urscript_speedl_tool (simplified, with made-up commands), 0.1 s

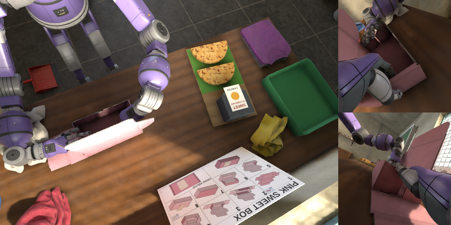R -311 843 113, 60 74 30, 76 -64 7, 27, tips 50 106 74, 26 141 101, 4 154 102, -18 143 99. L -87 812 203, 13 99 6, 89 -14 42, 14, tips 17 -30 123, 22 -58 122, 6 -59 121, -10 -46 59. Base. Camera 843, 8 96 27, 100 -8 0

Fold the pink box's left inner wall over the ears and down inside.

right: speedl(in_tool([0.078, 0.049, -0.131, 0.00, 0.00, 0.00]), a=5)
right: rq_move(181)
right: set_thumb([0.000, 0.000, 0.000])
right: set_index([0.000, 0.000, 0.000])
right: set_middle([0.000, 0.000, 0.000])
right: set_ring([0.000, 0.000, 0.000])
left: speedl(in_tool([0.000, 0.000, 0.000, 0.00, 0.00, 0.00]), a=5)
left: rq_move(255)
left: set_thumb([0.000, 0.000, 0.000])
left: set_index([0.000, 0.000, 0.000])
left: set_middle([0.000, 0.000, 0.000])
left: set_ring([0.000, 0.000, 0.000])
set_base([0.000, 0.000, 0.00])
